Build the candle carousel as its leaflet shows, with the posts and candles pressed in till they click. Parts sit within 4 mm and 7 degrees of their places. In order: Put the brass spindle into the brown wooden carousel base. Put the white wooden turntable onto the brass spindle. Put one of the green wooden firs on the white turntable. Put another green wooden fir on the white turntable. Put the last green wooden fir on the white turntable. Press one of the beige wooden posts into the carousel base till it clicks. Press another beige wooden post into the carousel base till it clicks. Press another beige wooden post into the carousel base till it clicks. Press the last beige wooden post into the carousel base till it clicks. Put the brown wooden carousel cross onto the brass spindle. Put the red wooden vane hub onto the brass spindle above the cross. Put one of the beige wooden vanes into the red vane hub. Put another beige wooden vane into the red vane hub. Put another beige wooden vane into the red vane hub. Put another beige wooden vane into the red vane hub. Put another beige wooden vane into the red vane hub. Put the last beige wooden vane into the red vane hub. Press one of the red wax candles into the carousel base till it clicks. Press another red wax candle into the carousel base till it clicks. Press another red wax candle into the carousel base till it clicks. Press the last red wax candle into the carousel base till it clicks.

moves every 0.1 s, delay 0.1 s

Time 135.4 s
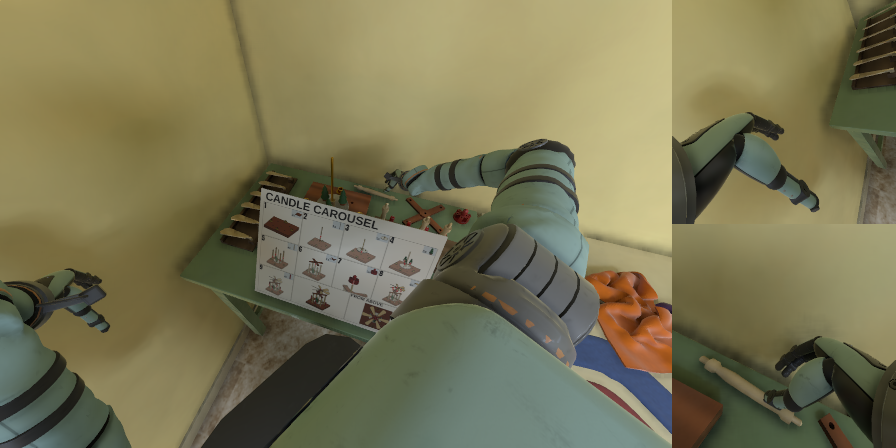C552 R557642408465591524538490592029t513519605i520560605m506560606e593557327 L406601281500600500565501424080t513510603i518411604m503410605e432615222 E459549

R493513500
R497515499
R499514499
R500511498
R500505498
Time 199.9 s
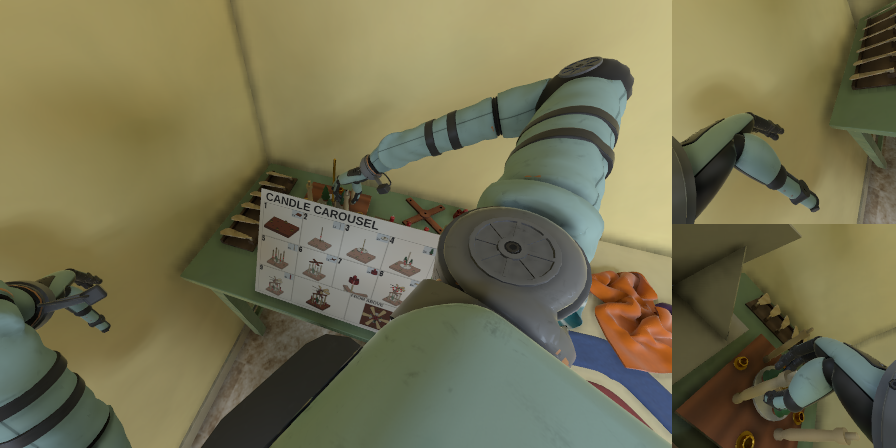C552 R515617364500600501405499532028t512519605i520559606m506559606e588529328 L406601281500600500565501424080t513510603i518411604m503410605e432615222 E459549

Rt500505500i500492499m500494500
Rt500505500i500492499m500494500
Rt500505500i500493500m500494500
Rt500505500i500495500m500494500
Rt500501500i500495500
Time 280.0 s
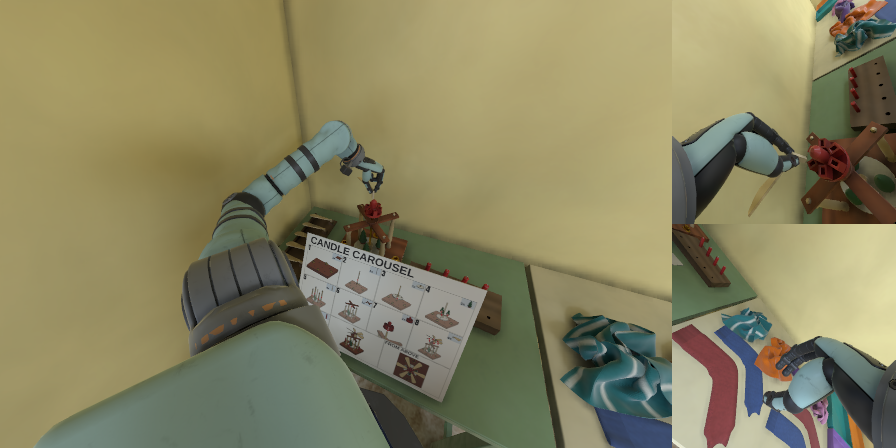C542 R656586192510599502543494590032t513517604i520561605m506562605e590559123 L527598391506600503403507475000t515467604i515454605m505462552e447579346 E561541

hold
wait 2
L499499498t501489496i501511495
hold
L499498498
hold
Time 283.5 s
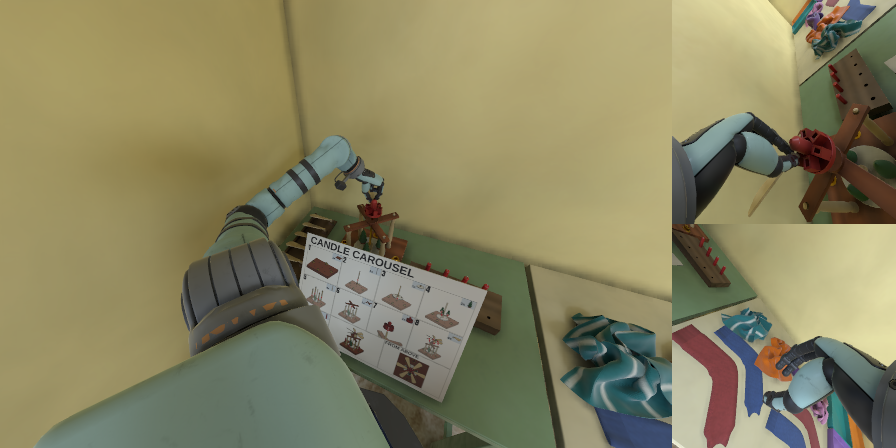C542 R656586192510599502543494590032t513517604i520561605m506562605e590559123 L528606390508599513401508495000t514467604i515454605m505462552e448586343 E561541

Lt500490496
hold
hold
Lt501495498i501506498
Lt501500500i500499500
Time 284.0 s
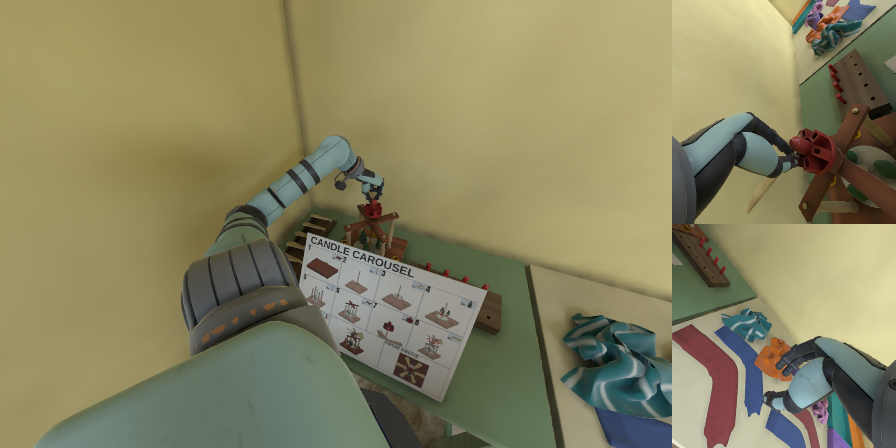C542 R656586192510599502543494590032t513517604i520561605m506562605e590559123 L528606390508599513401508495000t513467604i515454605m505462552e448586343 E561541

Lt501501500
Lt501501500i500498500
Lt500502500i500498500
Lt500503500i500497500
Lt500503500m500500501
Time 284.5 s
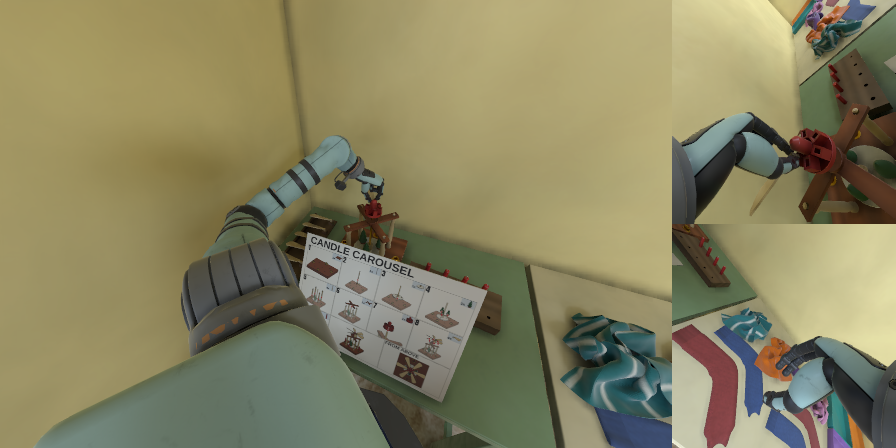C542 R656586192510599502543494590032t513517604i520561605m506562605e590559123 L528606390508599513401508495000t514469604i515452605m505462552e448586343 E561541

Lt499503500i499498500m500501504
Lm500500505
Lt499502500i499499500m500500504
Li499499500m500500504
Lm500500502
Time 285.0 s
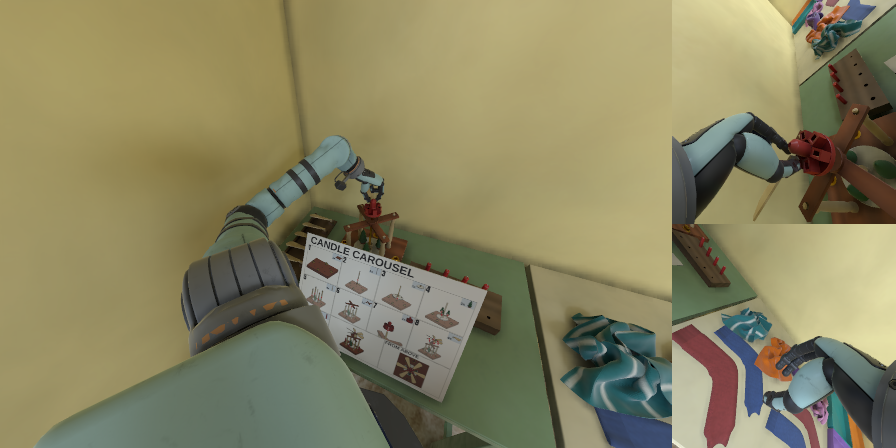C542 R656586192510599502543494590032t513517604i520561605m506562605e590559123 L528606390508599513401508495004t513473604i514449605m505462557e448586343 E561541

Lm500500502
Lm500500502
hold
L499494500m500500502
L499486500
L499479500
L499475500m500501501e501487506
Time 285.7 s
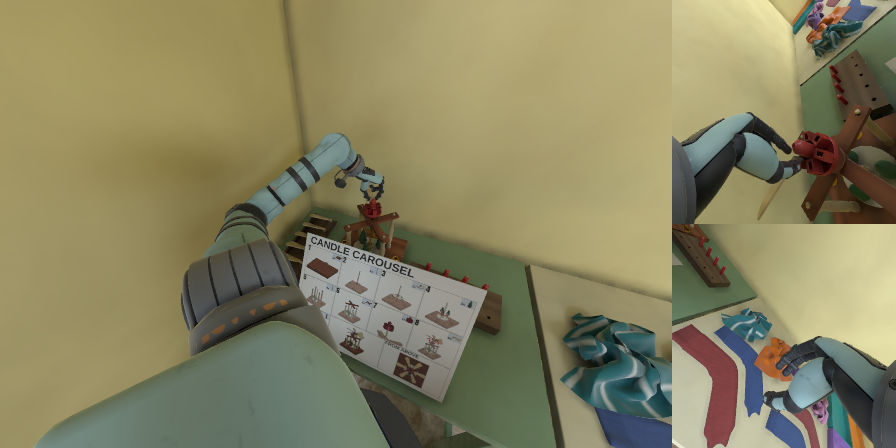C542 R656586192510599502543494590032t513517604i520561605m506562605e590559123 L528604390508599513400508495005t513473604i513448605m505463561e448584344 E561541

L496477500499499500500e500488505
L493484501498496500500
L486492503498492500500
L476499505497489500500
L467507505496486500500
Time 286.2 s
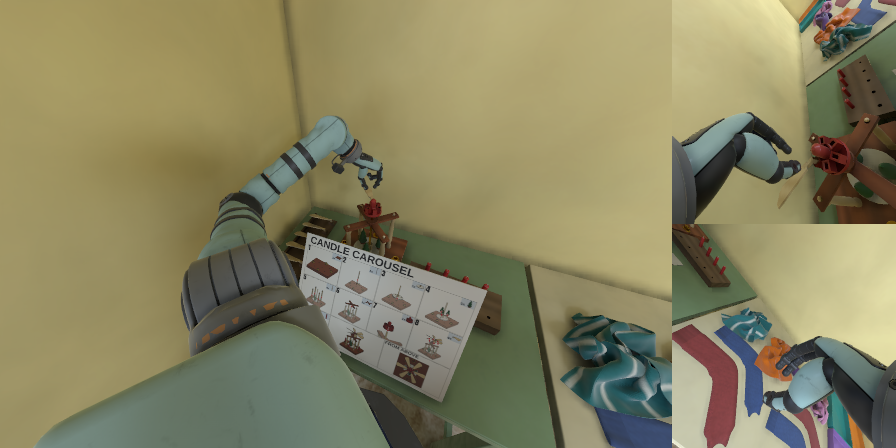C542 R656586192510599502543494590032t513517604i520561605m506562605e590559123 L524595391507599512401508488005t513473604i513448605m505464562e445578345 E561541

L460515504495484501500
L456521503495483500500
L455526501495482500500e477519474
L455529499495482500500
L457531497495482499500
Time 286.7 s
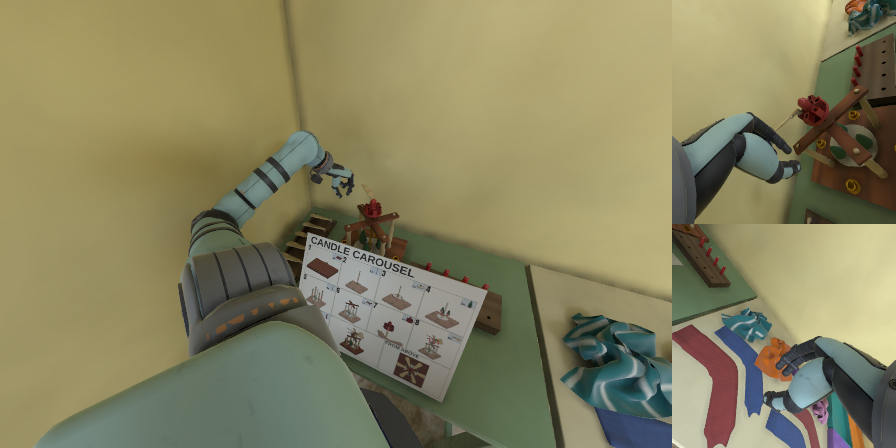C542 R656586192510599502543494590032t513517604i520561605m506562605e590559124 L503604393505600504409506458005t513473604i513448605m505464562e433584334 E561541

L458533494495482499500
L459534492495482499500
L461534490495482498500e488521466
L464534487496482498500e491522464
L468536484496483498500e494521463
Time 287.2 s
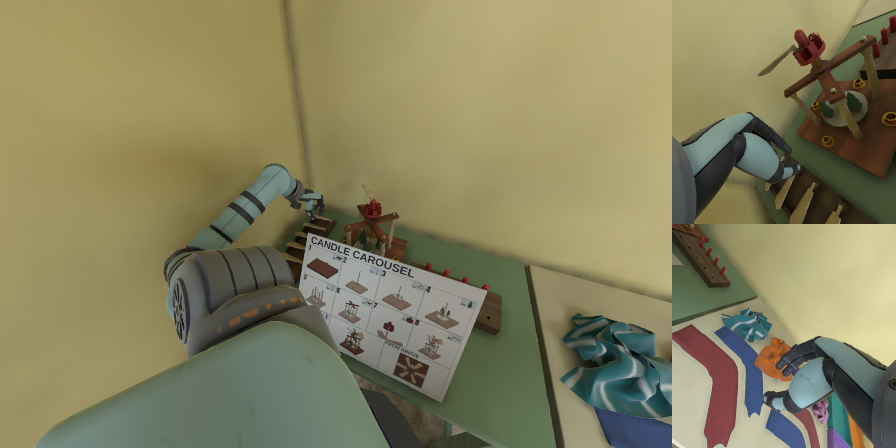C542 R656586192510599502543494590032t513517604i520561605m506562605e590559124 L483621390508600497427504432005t513473604i513448605m505464562e423595316 E561541

L472539481496483497500
L478539478497484497500
L484535477497487498500
L490529479498491499500
L495523484499495499500
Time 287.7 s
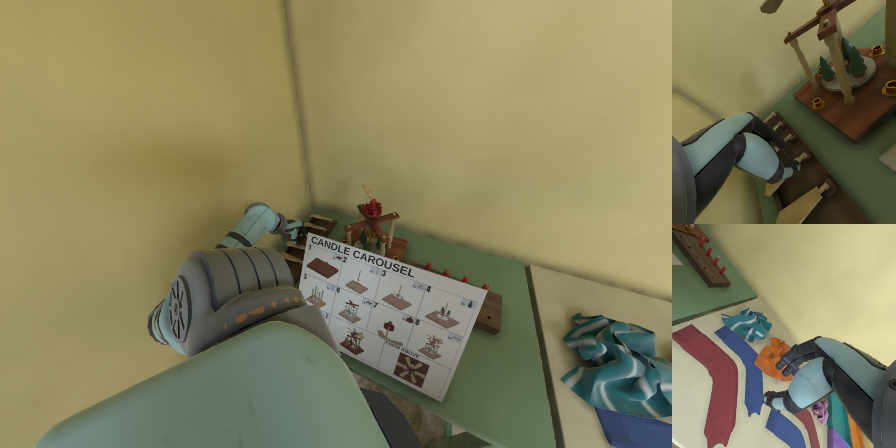C542 R656586192510599502543494590032t513517604i520561605m506562605e590559124 L468642380515599494452501412005t513473604i513448605m505464562e422606296 E561541

L498514490
L499505496
hold
hold
hold
hold
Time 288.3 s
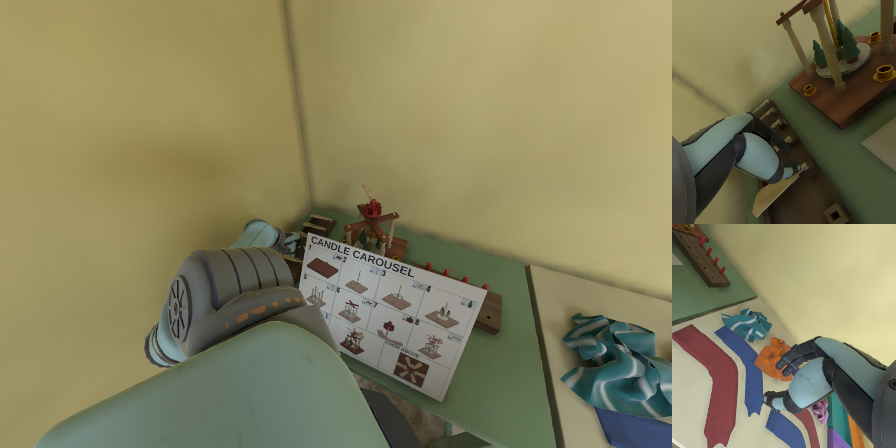C542 R656586192510599502543494590032t513517604i520561605m506562605e590559124 L466651374516598493458501409005t513473604i513448605m505464562e423609289 E561541

hold
hold
L500499501
hold
L500499501
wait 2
L500506500e506505498
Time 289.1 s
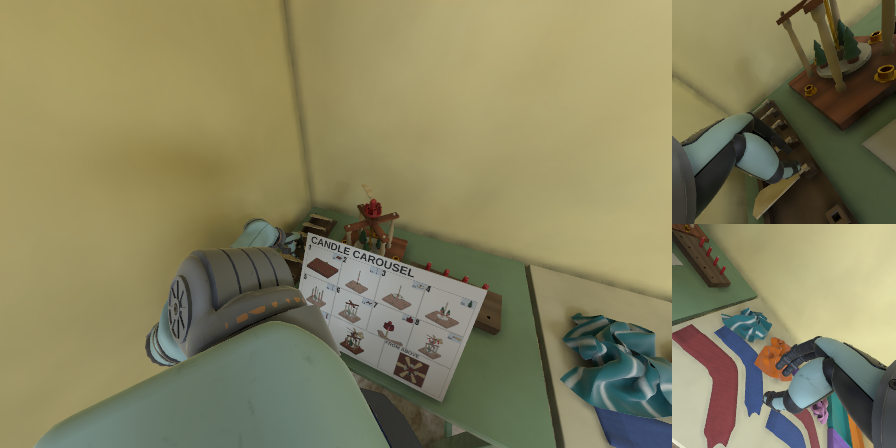C542 R656586192510599502543494590032t513517604i520561605m506562605e590559124 L466651374516598493458501409005t513473604i513448605m505464562e423609290 E561541

L500513500e509508497
L499516500
L499517500t500498500i500502500
L500514500500499500500t500496500i501504500
L500510500
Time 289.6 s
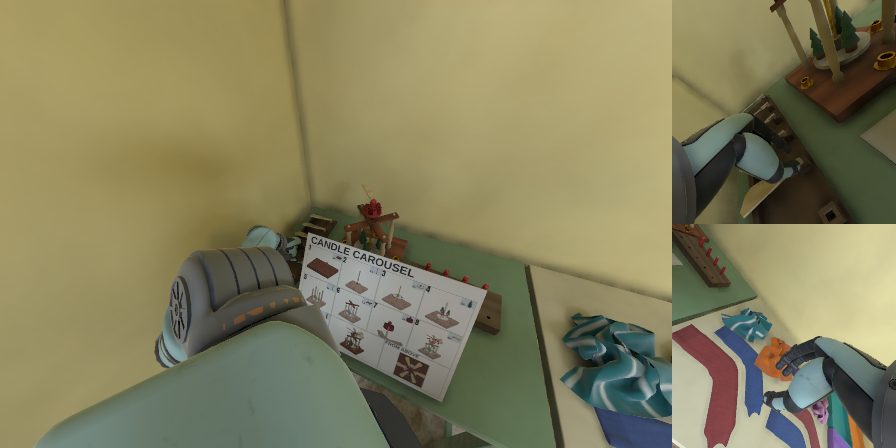C542 R656586192510599502543494590032t513517604i520561605m506562605e590559124 L466658375517598493458501409004t513473604i513448605m505464562e427612289 E561541

L500505500t499496500i500505500
Lt500497500i500504500
L499499500t500497500i500505500
Lt501500500i500501500
Lt500495499i501506498m500500499
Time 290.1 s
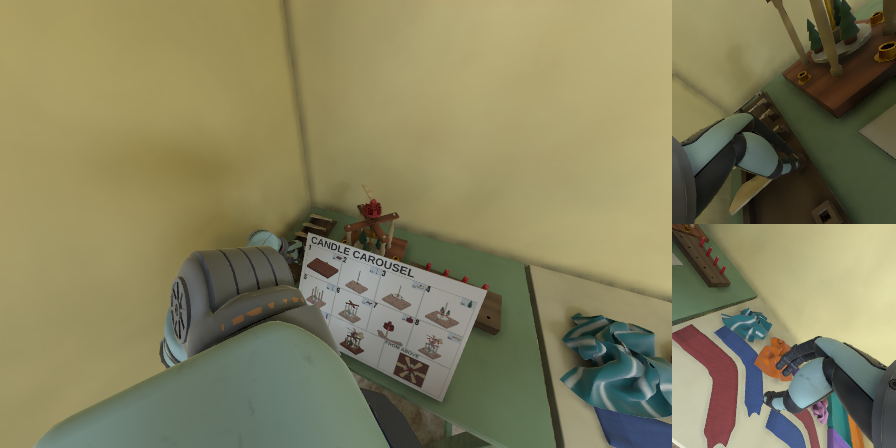C542 R656586192510599502543494590032t513517604i520561605m506562605e590559124 L467661375517598493458501409000t513469604i513453606m505464562e428613288 E561541

Lt501491497i502510496m500500497
Lt501488496i502511495
Lm500500497
Lt501488495i502512495m500500497
L500496500
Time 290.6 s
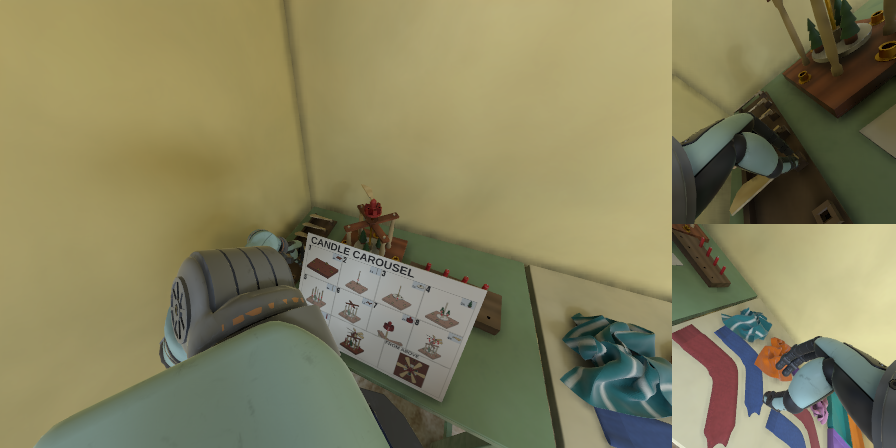C542 R656586192510599502543494590032t513517604i520561605m506562605e590559124 L466661375516598493459501409000t513468604i514455605m505464559e428613288 E561541

L500493500t501488496m500500497
L499492500
L500491500
L500490500m500500498
L499490500
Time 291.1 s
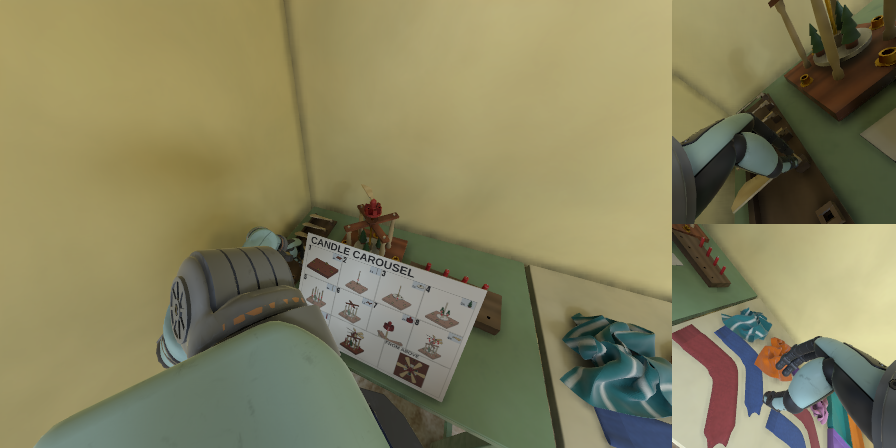C542 R656586192510599502543494590032t513517604i520561605m506562605e590559124 L467658375516598493459501409000t513467604i514455605m506464556e427612289 E561541

L500490500
L500491500m500499498
hold
hold
hold
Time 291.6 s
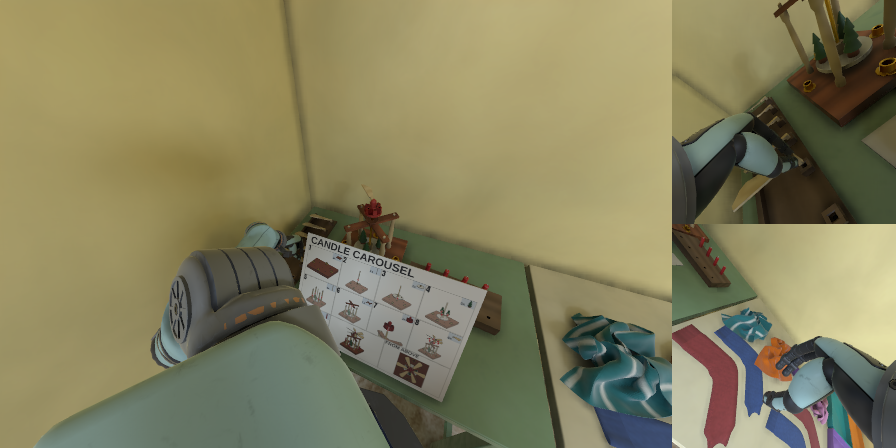C542 R656586192510599502543494590032t513517604i520561605m506562605e590559124 L466654375516598493459501409000t513467604i514455605m506463553e425611289 E561541

L500498500
hold
hold
hold
L499493500
L499486501
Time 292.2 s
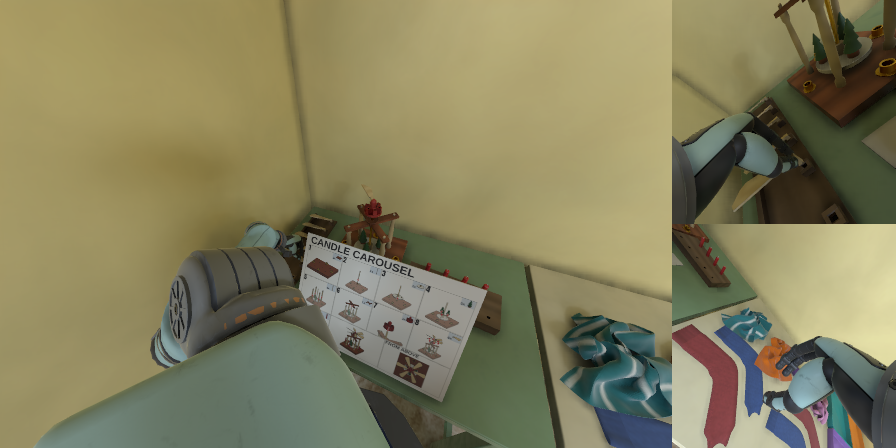C542 R656586192510599502543494590032t513517604i520561605m506562605e590559124 L467654375517598493459501409000t513467604i514455605m506462553e425611289 E561541

L500480500e495495503
L501474500
L505466502
L510460505
L518457509
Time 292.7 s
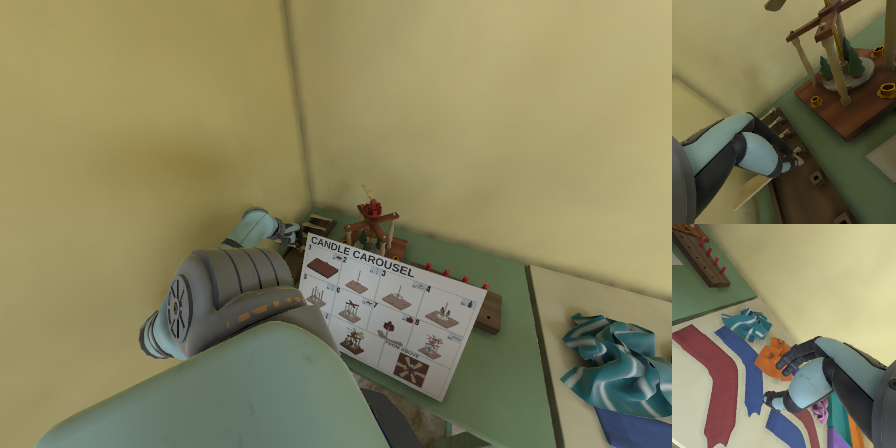C542 R656586192510599502543494590032t513517604i520561605m506562605e590559124 L468639375516598493459501409000t513467604i514455605m506462553e421606292 E561541

L526457511e498486532
L532461511502501501500
L536465511504501501500
L538466510505501501500
L539466510506501501500
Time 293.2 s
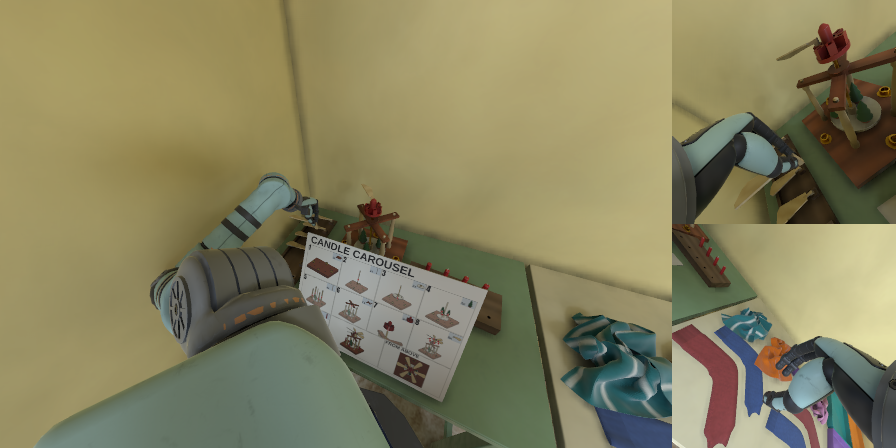C542 R656586192510599502543494590032t513517604i520561605m506562605e590559124 L482620381515599496458503409000t512467604i514455605m506462553e420598309 E561541

L541468509505501500500e518489536
L542470508504501500500e522487537
L543472506e523483537
L543476504
L540482503
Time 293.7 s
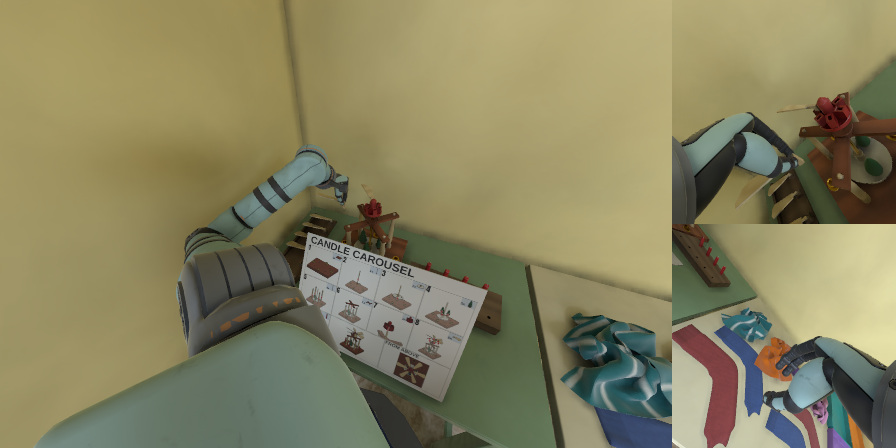C542 R656586192510599502543494590032t513517604i520561605m506562605e590559124 L508602386513599504457509410000t512467604i514455605m506462553e430589329 E561541

L535487502
L527492501
L519496500
L509498499
hold
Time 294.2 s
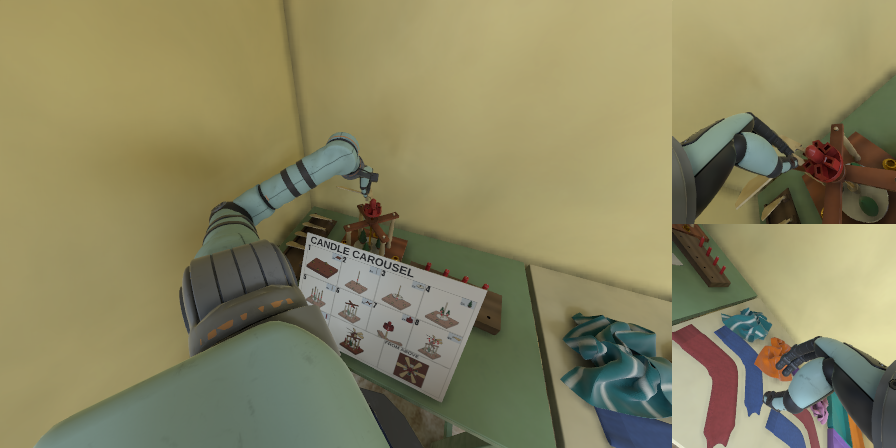C542 R656586192510599502543494590032t513517604i520561605m506562605e590559123 L524598387513599504457509410000t512467604i514455605m506462553e441582341 E561541

hold
hold
hold
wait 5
Lt503488496i502511496
hold
